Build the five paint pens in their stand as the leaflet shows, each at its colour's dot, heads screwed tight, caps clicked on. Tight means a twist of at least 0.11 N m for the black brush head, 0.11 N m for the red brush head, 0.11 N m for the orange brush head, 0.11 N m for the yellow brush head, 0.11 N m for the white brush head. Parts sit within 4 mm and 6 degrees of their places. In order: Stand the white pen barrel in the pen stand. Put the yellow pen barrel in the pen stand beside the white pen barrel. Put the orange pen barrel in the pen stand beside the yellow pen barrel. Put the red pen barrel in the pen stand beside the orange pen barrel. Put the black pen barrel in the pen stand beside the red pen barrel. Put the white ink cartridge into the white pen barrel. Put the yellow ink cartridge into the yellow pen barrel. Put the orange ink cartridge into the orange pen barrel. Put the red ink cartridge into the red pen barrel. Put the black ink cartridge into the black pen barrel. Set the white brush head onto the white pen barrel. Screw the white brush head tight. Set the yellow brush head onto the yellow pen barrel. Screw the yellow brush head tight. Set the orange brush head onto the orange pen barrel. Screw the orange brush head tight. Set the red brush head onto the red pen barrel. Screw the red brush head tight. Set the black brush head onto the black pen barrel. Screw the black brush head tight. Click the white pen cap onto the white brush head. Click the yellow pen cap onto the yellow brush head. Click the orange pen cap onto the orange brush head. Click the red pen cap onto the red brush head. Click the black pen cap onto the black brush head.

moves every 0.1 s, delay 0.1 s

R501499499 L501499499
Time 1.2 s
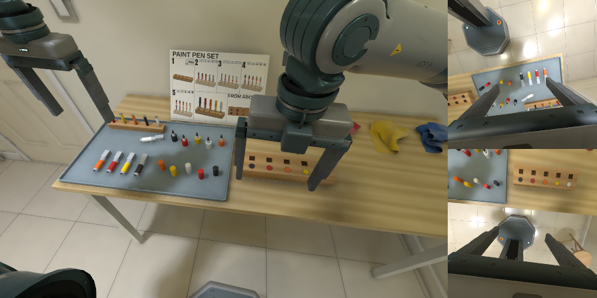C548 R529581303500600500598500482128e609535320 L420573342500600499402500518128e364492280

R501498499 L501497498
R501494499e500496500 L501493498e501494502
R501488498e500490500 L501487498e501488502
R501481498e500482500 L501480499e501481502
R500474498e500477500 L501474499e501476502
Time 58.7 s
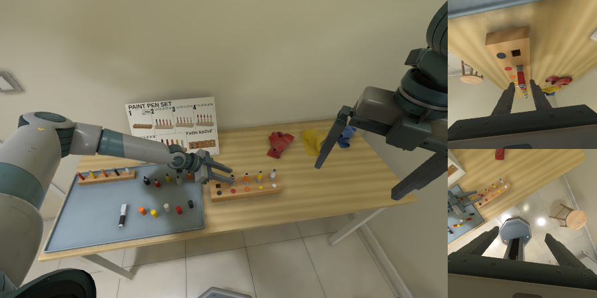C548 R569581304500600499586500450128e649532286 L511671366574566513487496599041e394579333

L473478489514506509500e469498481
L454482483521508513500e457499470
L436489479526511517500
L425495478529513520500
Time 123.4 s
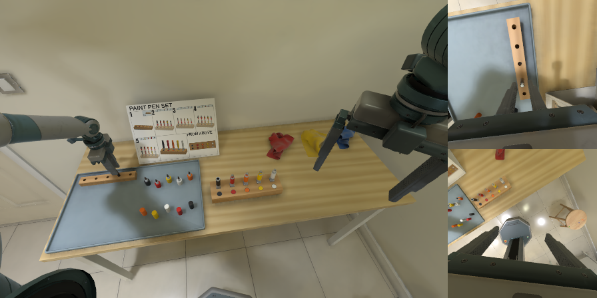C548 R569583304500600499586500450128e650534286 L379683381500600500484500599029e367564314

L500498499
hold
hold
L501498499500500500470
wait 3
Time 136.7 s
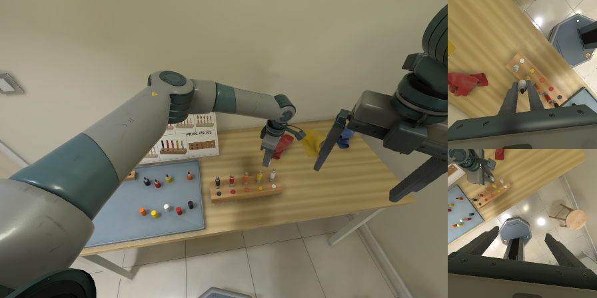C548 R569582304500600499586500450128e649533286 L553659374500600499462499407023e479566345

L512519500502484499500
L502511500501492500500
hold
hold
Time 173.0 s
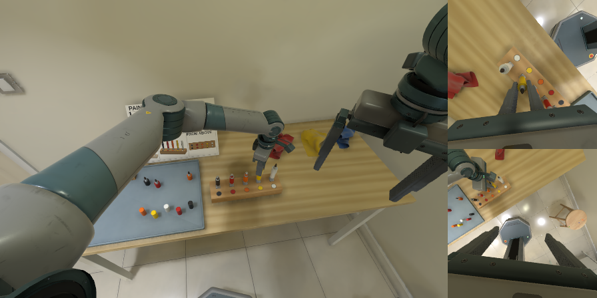C548 R569582304500600499586500450128e649533286 L542671372501600500439500421023e464577347

L497500498501576501500e505496500
L496500498500577501500
L496500498500578501500
L496500498500578502500e506496500
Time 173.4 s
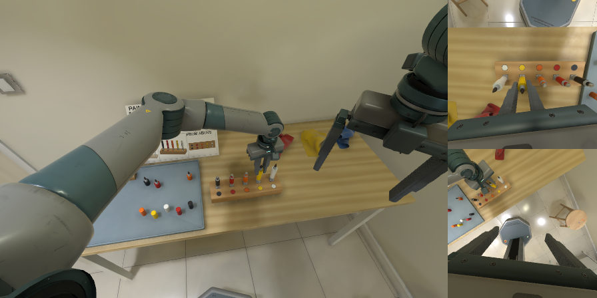C548 R569583304500600499586500450128e649533286 L542672372501600500400501491023e464576347

L496500498500578502500e507496500
L496500498500578502500e508495500
L496499498500577502500
L496499498500578502500
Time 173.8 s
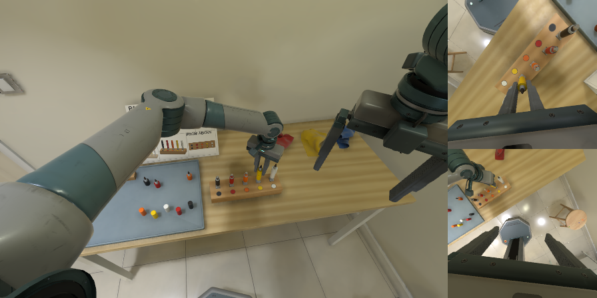C548 R569582304500600500586500450128e649533286 L542671372501600500436501576023e464574348

L496499498500578502500e507498499
L495499498500578502500e506499499
L495499498501577502500e508497500
L496499498501577502500e506499499
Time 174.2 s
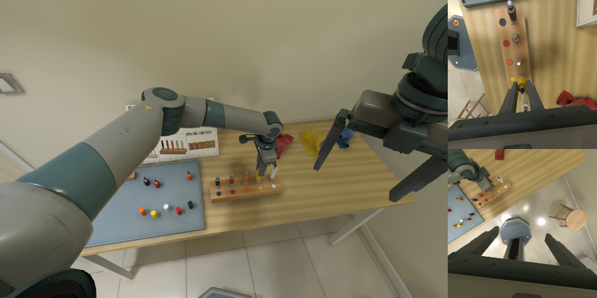C548 R569582304500600499586500450128e649533286 L542672371501600500505500600023e464573348

L496499498501578502500e506499499
L496499498500578502500e507499499
L496499498500578502500e507498499
L496499498500578502500e507499499
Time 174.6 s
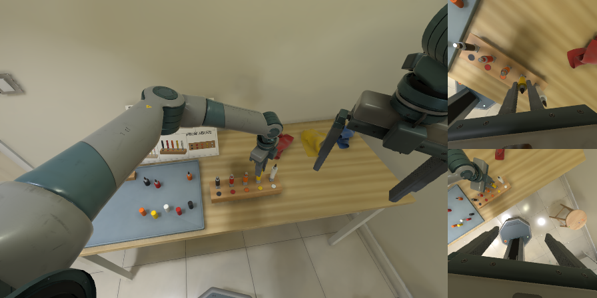C548 R569583304500600499586500450128e649533286 L542672371502600501578498563023e465572348

L496499498501578502500e506500499
L496499499501578502500e507500499
L496499499501577502500e507499499
L496498499500577502500e507499499
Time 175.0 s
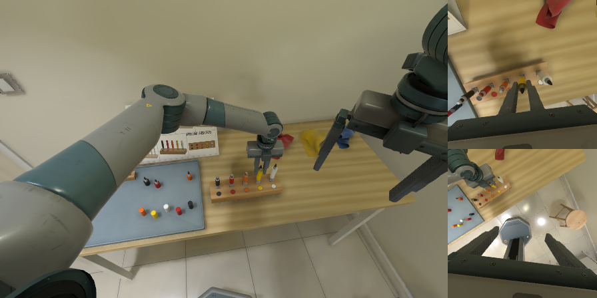C548 R569582304500600499586500450128e649533286 L542672371502600501596499472023e465571348

L496498499500576502500e507499499
L496498499500560502500
L496498499500539502500
L496498499500520502500
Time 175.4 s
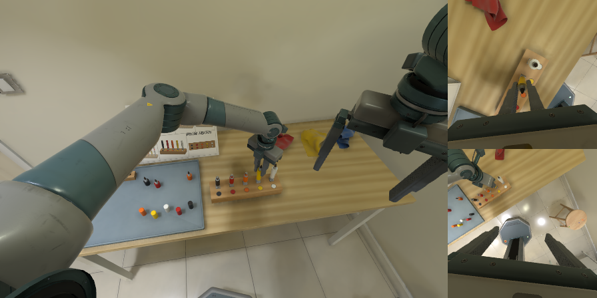C548 R569582304500600499586500450128e649533286 L542672371502600500556499417023e465571348

L496498499500509502500
hold
hold
hold
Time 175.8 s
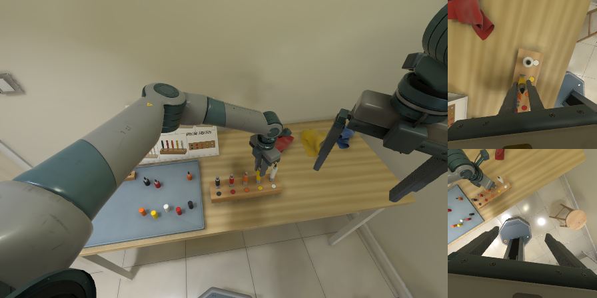C548 R569582304500600499586500450128e649533286 L542672371502600500549499413023e465571348

hold
L496499498500499502515
L496499498500494502510
L497499498500474502500
L501499498500452501500
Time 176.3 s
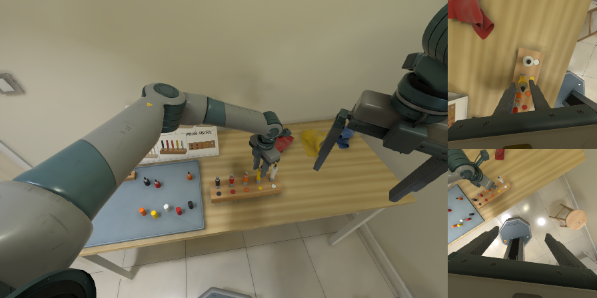C548 R569582304500600499586500450128e649533286 L541672371501600500552500415033e466571348

L501499498500435500500e507503499
L500500498500427500500
L499499499500424500500
L499499499500423500500e504502499
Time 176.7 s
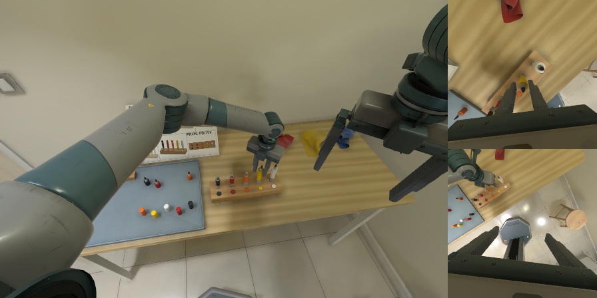C548 R569582304500600499586500450128e649533286 L542672371500600501594500467033e466572348

L499498500500423500500
L499498500500423500500
L499498499500423500500
L499499499500423500500e503503499
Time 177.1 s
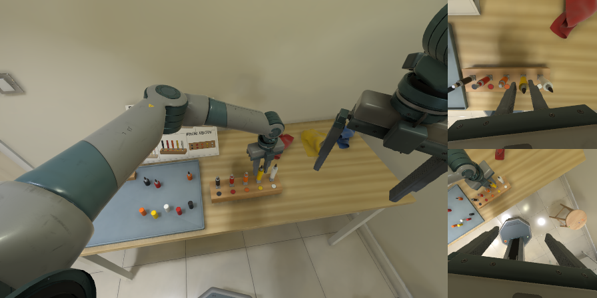C548 R569582304500600499586500450128e649533286 L542672371500600500587500549033e466572348

L499499499500423500500
L498499499500422500500
L498499499500422500500
L498499499500422500500e501504499
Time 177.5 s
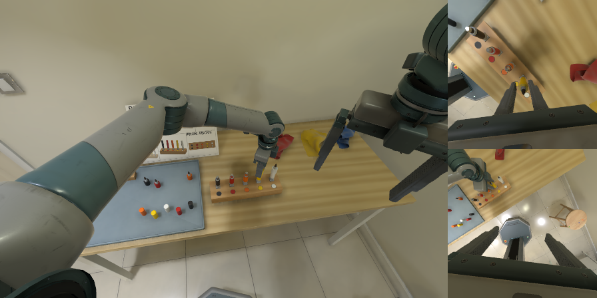C548 R569582304500600499586500450128e649533286 L542672371499600500521500598033e466573347

L499499499500423500500
L499499499500423500500
L499499499500423500500e503504499
L498499499500423500500
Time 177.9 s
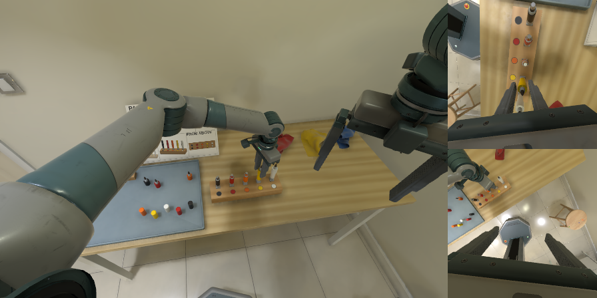C548 R569582304500600499586500450128e649533286 L542672371500600499440500580033e465574347

L499499499500423500500
L499499499500422500500e501505498
L499499499500422500500
L499499499500422500500
